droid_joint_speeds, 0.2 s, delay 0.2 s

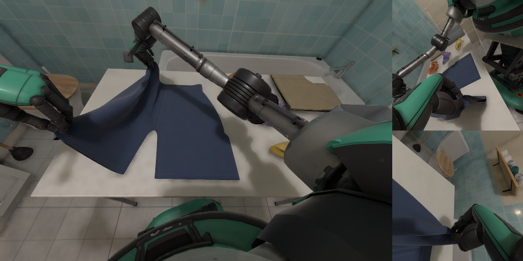R joints 75 6 -48 56 30 -64 -11, 727 -43 129, 27 -30 -91, 76 64 1, 0, tips 16 33 124, 21 48 125, 3 47 126, -12 48 122, -27 49 109. L joints 48 48 -16 119 103 -105 -37, 376 175 226, -1 0 -100, 11 99 0, 0, tips 16 -42 124, 22 -56 126, 2 -53 127, -13 -47 122, -27 -49 110. Torso joints 230. Base. Head -20 49. Camera 132 -27 468, 51 -23 -83, -34 -94 5

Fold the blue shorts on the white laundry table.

[0.10, -0.17, -0.01, -0.28, -0.02, 0.09, -0.02, 1.00, 0.000, 0.000, 0.000, 0.000, 0.000, 0.000, 0.000, 0.000, 0.000, 0.000, 0.000, 0.000, 0.000, 0.000, 0.000, -0.05, 0.06, 0.08, -0.07, 0.03, -0.02, -0.10, 1.00, 0.000, 0.000, 0.000, 0.000, 0.000, 0.000, 0.000, 0.000, 0.000, 0.000, 0.000, 0.000, 0.000, 0.000, 0.000, 0.000, -0.013, -0.027, -0.01, 0.00, 0.00]
